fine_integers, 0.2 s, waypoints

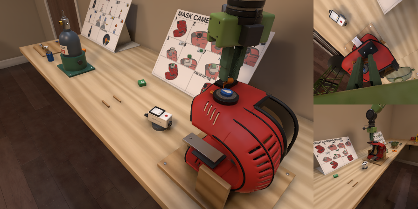R 820 -199 233, -1 0 -100, 66 -75 0, 14. Camera 382 -217 462, 74 32 -59, 40 -92 1
82042,-19947,23275,-29393,-11038,93,1416

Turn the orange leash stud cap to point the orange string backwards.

82176,-20743,23375,-30126,-8829,90,24
